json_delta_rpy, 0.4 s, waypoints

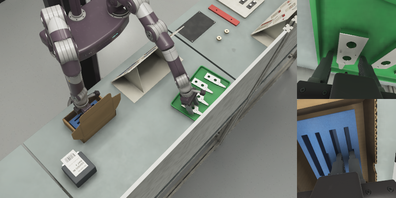R 290 -284 38, 1 0 -100, -100 -2 -1, 14. L 662 166 23, 43 11 -89, -24 97 0, 56. Base. Camera 1023 -636 1578, -32 37 -87, 71 70 4

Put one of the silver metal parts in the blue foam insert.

{"right": {"position": {"x": -0.1, "y": 0.3, "z": -4.7}, "rotation": {"roll": -0.4, "pitch": 0.3, "yaw": -0.5}, "grip": 0.13}, "left": {"position": {"x": 0.4, "y": 0.0, "z": -2.0}, "rotation": {"roll": 0.4, "pitch": 0.2, "yaw": 0.5}}, "base": {"forward": 0.0, "left": 0.1, "turn_left": 0.0}}
